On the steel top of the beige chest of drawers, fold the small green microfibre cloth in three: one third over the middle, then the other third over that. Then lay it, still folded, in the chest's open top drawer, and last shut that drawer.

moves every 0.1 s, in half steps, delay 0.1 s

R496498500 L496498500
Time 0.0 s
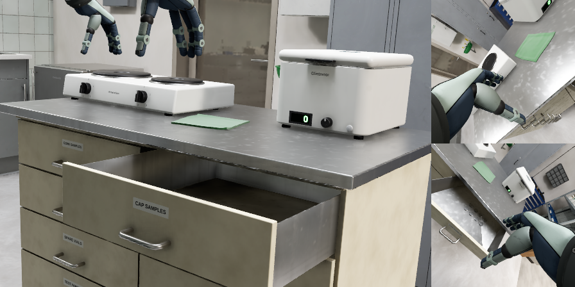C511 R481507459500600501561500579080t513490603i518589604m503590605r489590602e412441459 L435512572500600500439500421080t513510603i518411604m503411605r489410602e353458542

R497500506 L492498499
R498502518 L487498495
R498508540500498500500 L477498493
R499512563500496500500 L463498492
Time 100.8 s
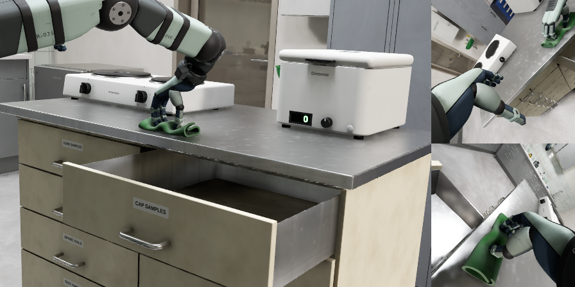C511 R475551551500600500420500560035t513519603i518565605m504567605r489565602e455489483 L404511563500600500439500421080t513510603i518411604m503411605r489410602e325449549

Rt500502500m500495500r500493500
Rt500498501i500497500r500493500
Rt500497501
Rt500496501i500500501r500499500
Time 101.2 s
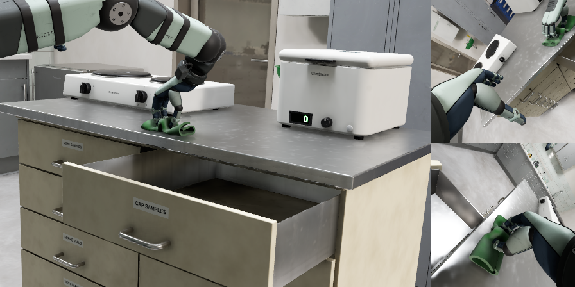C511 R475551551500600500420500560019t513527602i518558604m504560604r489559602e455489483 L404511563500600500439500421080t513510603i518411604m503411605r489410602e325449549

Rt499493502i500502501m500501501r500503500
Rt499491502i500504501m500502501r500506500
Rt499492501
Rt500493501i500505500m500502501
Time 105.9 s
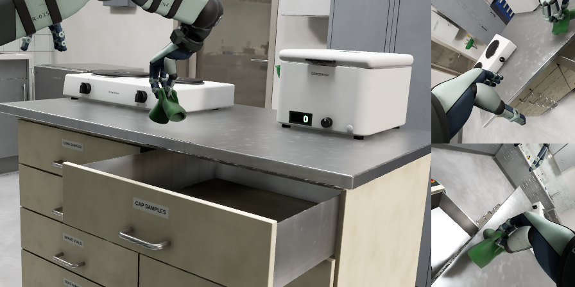C511 R473533546500600500420500560005t509533603i520547605m503554606r489547603e453478476 L404511563500600500439500421080t513510603i518411604m503411605r489410602e325449549

R491516417
R489522405500502500500
R491532404
R492548412e490476469
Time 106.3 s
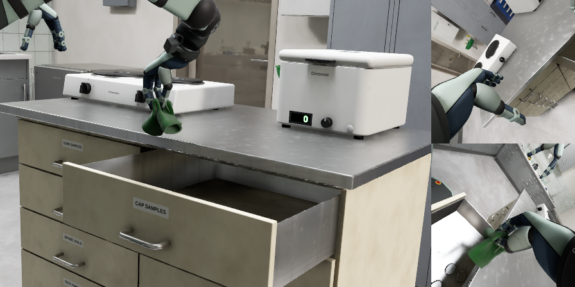C511 R471538527500600500421500561005t509533603i520547605m503554606r489547603e450468467 L404511563500600500439500421080t513510603i518411604m503411605r489410602e324449549

R494564426
R495578440
R497586458
R497588474
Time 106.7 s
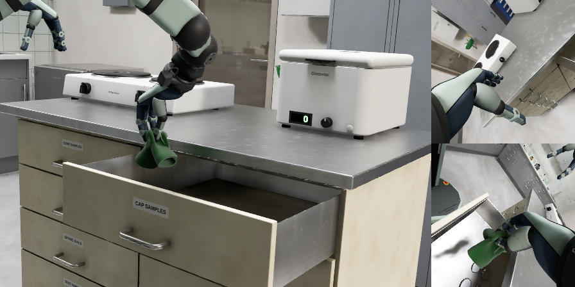C511 R471553513500600500421500561005t509533603i520547605m503554606r489547603e450465463 L404511563500600500439500421080t513510603i518411604m503411605r489410602e325448549

R496588484
R495586492
R498580498
R498572500
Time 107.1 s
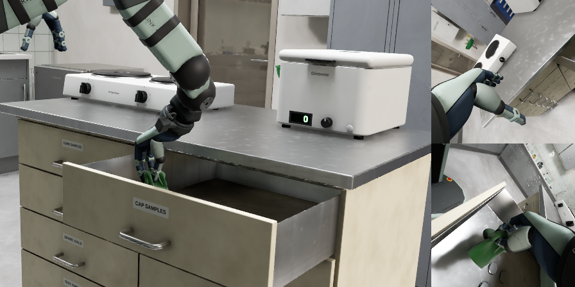C511 R471572510499600500421500561005t509533603i520547605m503554606r489547603e454474468 L404511563500600500439500421080t513510603i518411604m503411605r489410602e325448549

R498562500
R498552498
R496542500
R496536500
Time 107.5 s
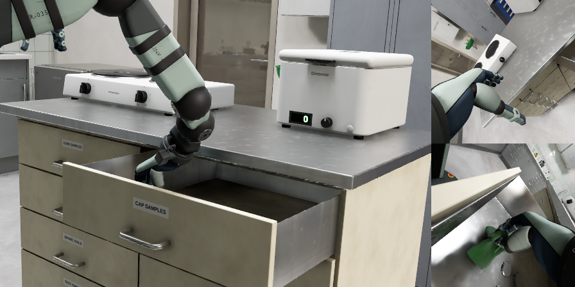C511 R471585510499600500421500561005t509533603i520547605m503554606r489547603e458484472 L404511563500600500439500421080t513510603i518411604m503411605r489410602e325448549

R498530500t508530484i497483492m501485494r500497499
R498520498t506518492i497491496m500490496r500501499
R498510498t504502499i498500499m500495498r501504499
R498506498t504491502i500507501m500501499r501506498
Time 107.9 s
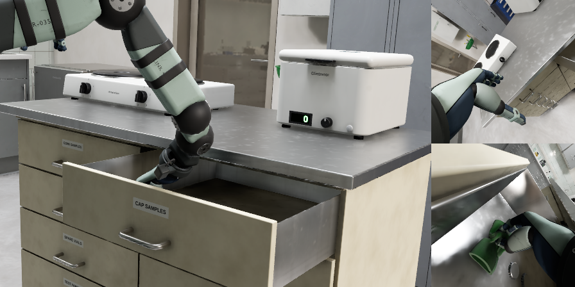C511 R471591510500600500421500561006t508532603i518548605m502554606r489548603e460489473 L404511563500600500439500421080t513510603i518411604m503411605r489410602e325448549

Rt505489501i500509500m501502498r501509499
Rt506490501i499508500r500509499
Ri499506500m501502499r500505500
Rt503496500i499505500r500501500
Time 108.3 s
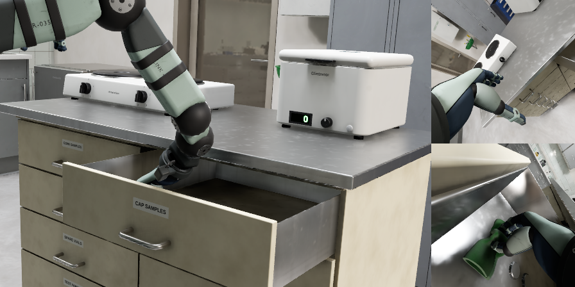C511 R471591510500600500421500561022t513521604i518556605m503556604r490557602e460489473 L404511563500600500439500421080t513510603i518411604m503411605r489410602e325448549

R496500498t501495500i500506501m501504501r500501500
Ri500506500
Rt500493500i500508500m500507501r500504500
Rm500506501
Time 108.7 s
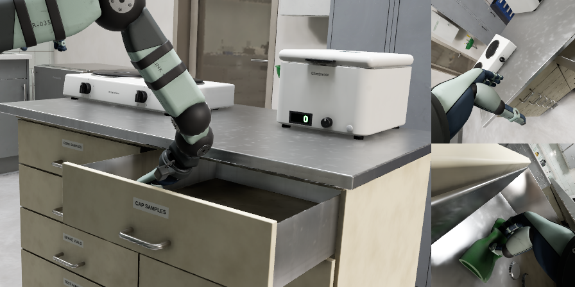C511 R471591510500600500421500561030t515517604i517561605m504559605r490559602e460489473 L404511563500600500439500421080t513510603i518411604m503411605r489410602e325448549

Rt499493500i500508500m500508501r500505500
Rm500507500
Rt499493500i500507500m500509500r500505500
Rt499495500m500508500
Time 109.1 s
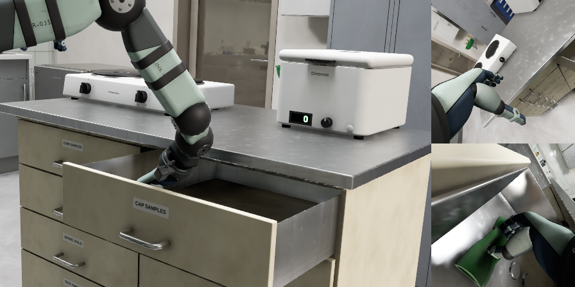C511 R471591510500600500421500561043t514511604i517568605m504566605r489564602e460489473 L404511563500600500439500421080t513510603i518411604m503411605r489410602e325448549

Rt499493499i500506500m500508500r500505500
Rm500507500r500504500
Rt499492499i501506500m500508500r500506500
Rt499493500
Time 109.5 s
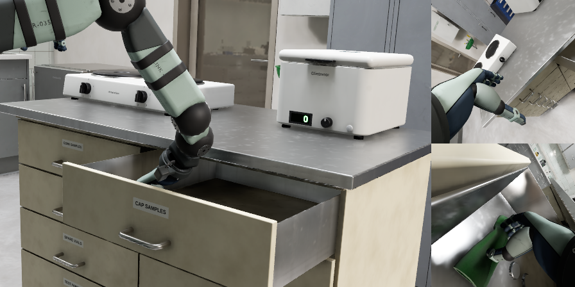C511 R471591510500600500421500561054t513506603i517574605m504573604r489569602e460489473 L404511563500600500439500421080t513510603i518411604m503411605r489410602e325448549

Rt499492500i500507500m500509501r500506500
Ri500505500
Rt500492500i500506500m500508501r500505500
Rm499507500
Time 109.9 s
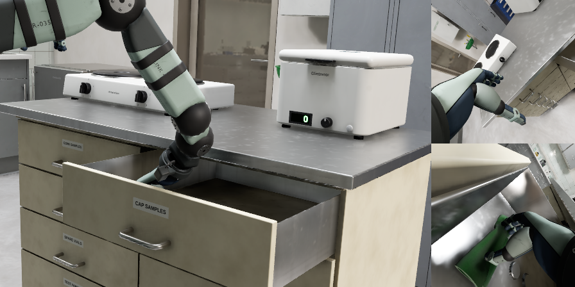C511 R471591510500600500421500561067t512500604i518580605m504579605r489576602e460489473 L404511563500600500439500421080t513510603i518411604m503411605r489410602e325448549

R496496498t500493499i500505499m499509499r500505500
R496490498t500495499
R498484500t500493499i499505499m500509499r500506500
R498474500t500496500i499501501
